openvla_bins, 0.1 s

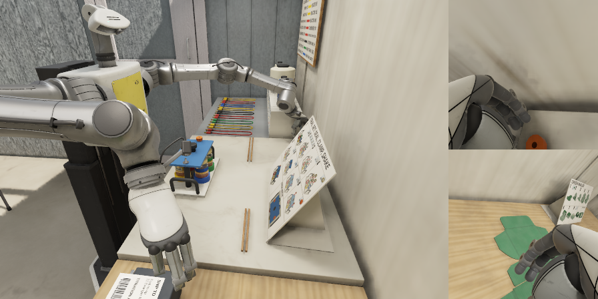R -82 197 419, 2 89 46, 45 40 -80, 40, tips 14 23 134, 26 79 135, 7 78 135, -11 44 71. L 407 -81 1309, 3 89 46, -85 27 -46, 48, tips 13 -19 134, 26 -83 136, 6 -82 135, -11 -43 71. Base. Camera 583, -2 -89 -46

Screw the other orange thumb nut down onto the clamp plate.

128 128 128 128 128 128 99 128 128 128 128 128 128 128 128 128 128 128 128 128 133 130 128 128 128 92 128 122 127 128 130 127 128 130 127 128 128 126 128 128 128
